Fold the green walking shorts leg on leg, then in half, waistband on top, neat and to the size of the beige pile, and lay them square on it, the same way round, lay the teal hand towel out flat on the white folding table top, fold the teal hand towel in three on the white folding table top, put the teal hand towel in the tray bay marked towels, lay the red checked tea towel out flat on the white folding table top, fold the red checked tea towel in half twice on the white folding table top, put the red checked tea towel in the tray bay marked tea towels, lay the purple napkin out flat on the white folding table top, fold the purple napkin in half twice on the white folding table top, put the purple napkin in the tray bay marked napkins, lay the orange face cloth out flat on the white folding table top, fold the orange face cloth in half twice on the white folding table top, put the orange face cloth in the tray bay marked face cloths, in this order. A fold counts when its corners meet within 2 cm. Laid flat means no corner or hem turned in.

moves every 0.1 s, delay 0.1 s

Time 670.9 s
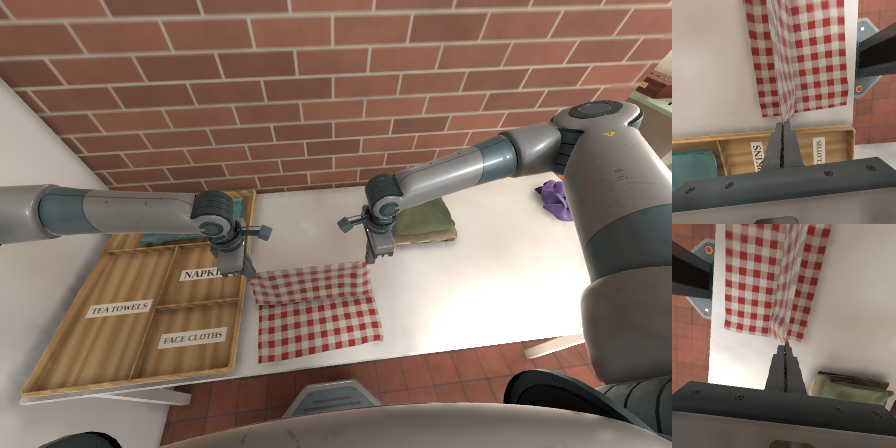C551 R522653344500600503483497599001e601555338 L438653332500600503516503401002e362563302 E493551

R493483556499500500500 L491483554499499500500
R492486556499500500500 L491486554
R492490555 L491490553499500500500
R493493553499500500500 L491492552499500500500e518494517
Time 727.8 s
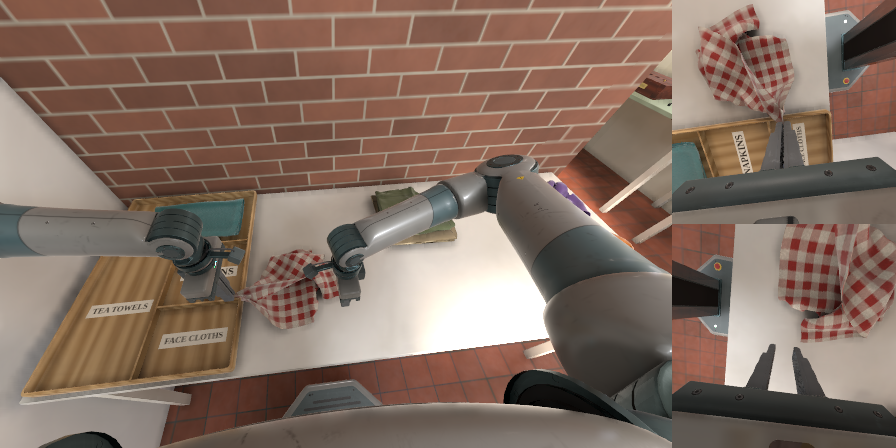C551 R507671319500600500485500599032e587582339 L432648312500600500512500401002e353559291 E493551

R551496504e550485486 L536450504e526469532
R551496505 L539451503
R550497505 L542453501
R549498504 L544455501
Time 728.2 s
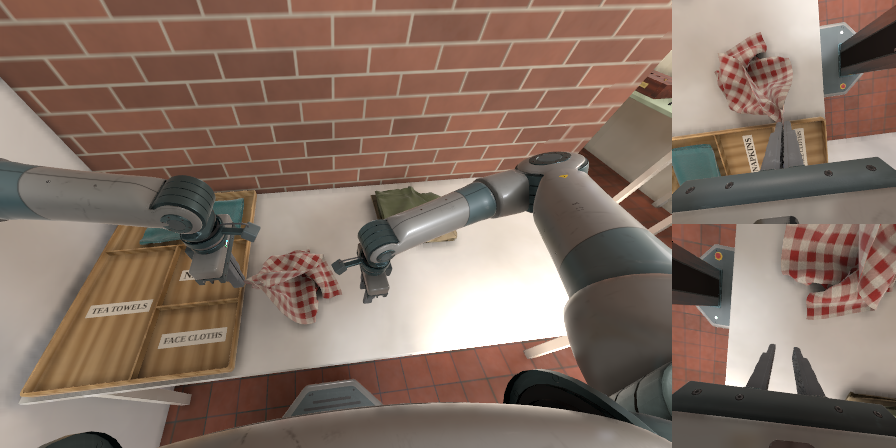C551 R523670321500600500485500599032e603577334 L443632313500600500512500401002e361549302 E493551

R548499504 L546457501
R546500504 L547458502
R543500503 L550460502
R540501504 L551462501e550470530
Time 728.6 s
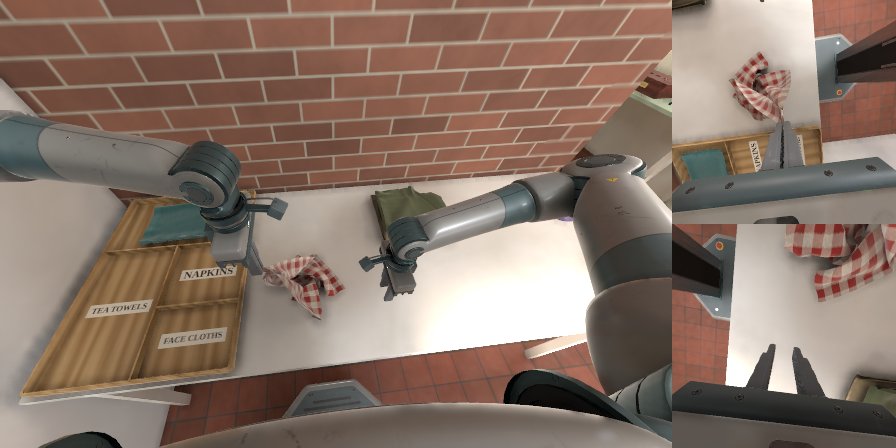C551 R537670322500600500485500599032e617574327 L458619314500600500512500401002e374540312 E493551

R536501504 L552465500
R532501504 L552466499
R528501503 L552469498
R525501502 L553471497
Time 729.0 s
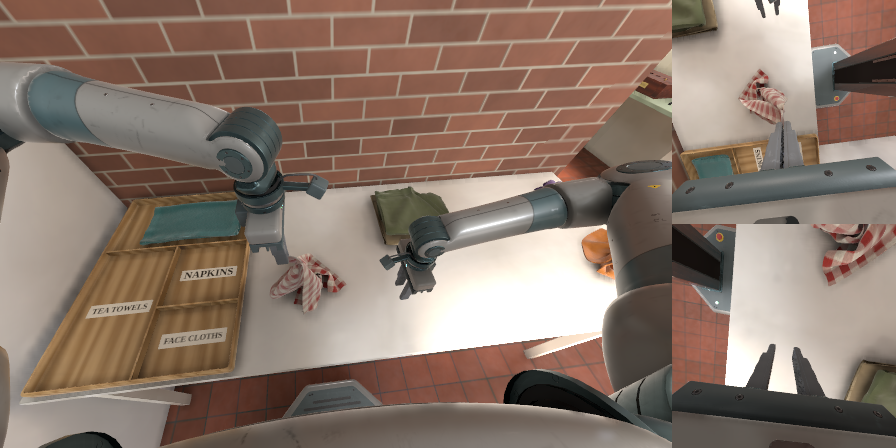C551 R548671324500600500485500599032e626571320 L474609315499600500512500401002e391531321 E493551

R523500501 L555474495
R521499501 L555477494
R517498501 L549481494
R512498500 L540485495e540487507
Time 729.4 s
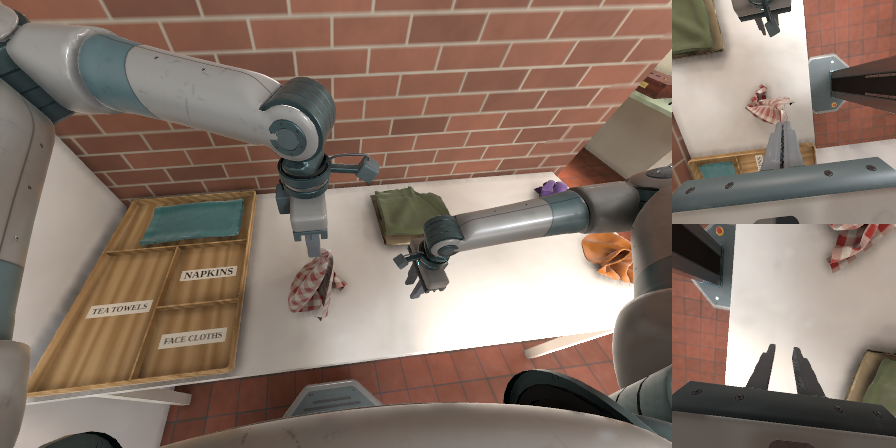C551 R555671325500600500485500599032e632570315 L491602314499600500512500401002e408525326 E493551

Re503495498 L525490496
hold
hold
R499499499 L500499498
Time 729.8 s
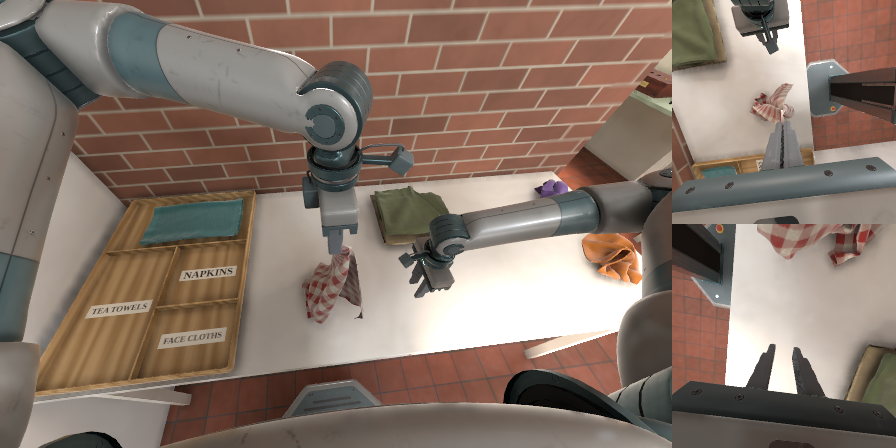C551 R556671325500600500485500599032e633569314 L497599313499600500511500401002e414522327 E493551

hold
hold
hold
hold
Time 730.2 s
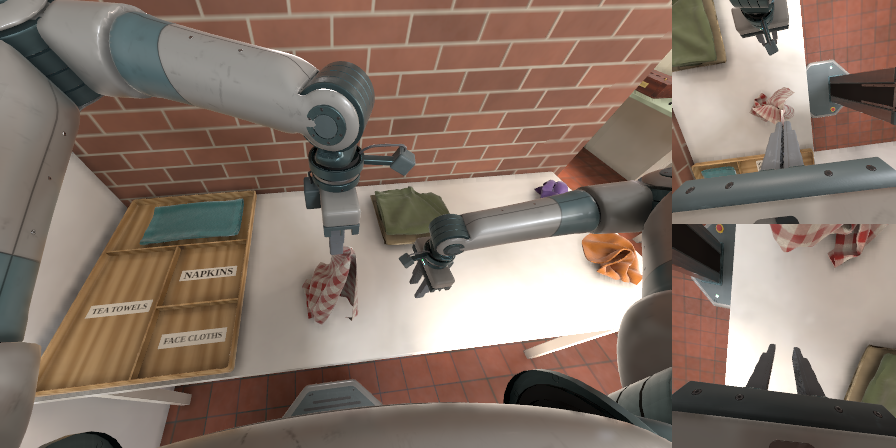C551 R556671325500600500485500599032e633568314 L497599313500600500511500401002e415522327 E493551

R498499499 L497499499
R497499499
hold
L498500498
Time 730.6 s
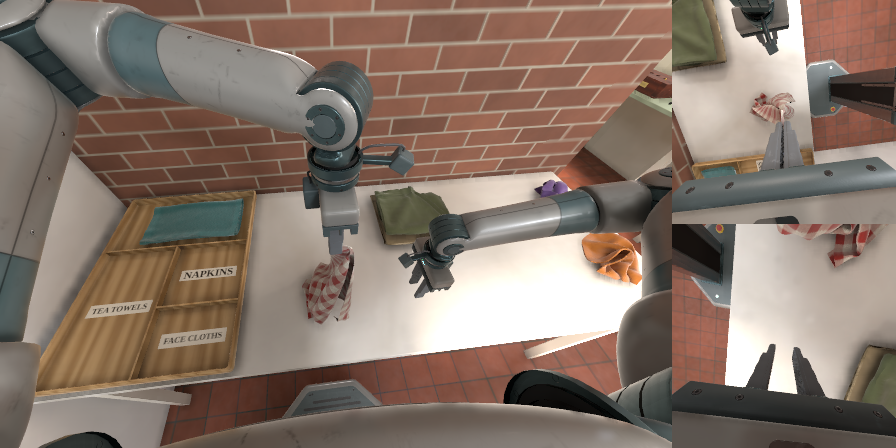C551 R556671325500600500485500599032e633568314 L497599313500600500512500401002e414522327 E493551

hold
hold
hold
hold
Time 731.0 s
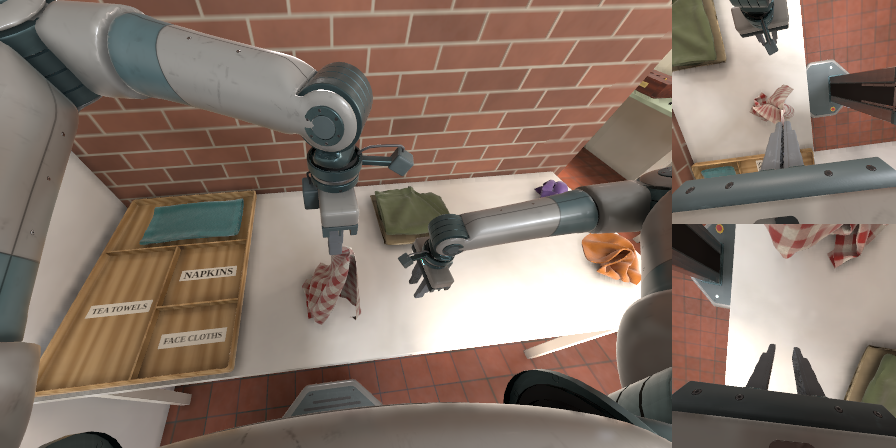C551 R556671325500600500485500599032e632568314 L497599313500600500511500401002e414522327 E493551

hold
hold
hold
hold
